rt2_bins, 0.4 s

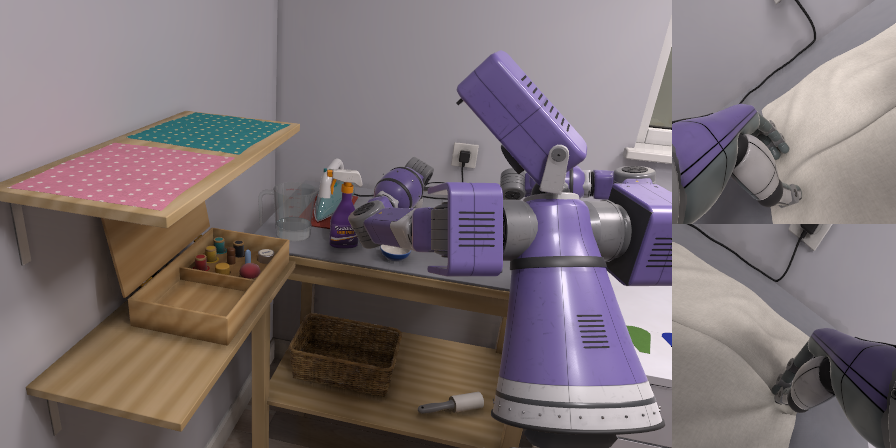R 598 -129 15, 1 0 -100, 94 -34 1, 0, tips 13 42 124, 21 47 124, 6 50 126, -12 46 122. L 683 110 15, 1 4 -100, -98 17 0, 43, tips 15 -17 125, 21 -76 125, 4 -75 125, -12 -76 122. Base. Camera -860 556 676, 91 -12 -40, -11 -99 6

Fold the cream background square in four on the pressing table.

0 128 128 128 128 128 128 255 128 128 128 128 128 128 128 128 128 128 128 128 128 128 128 128 128 128 180 129 126 128 128 130 128 128 132 128 128 132 128 128 128 128
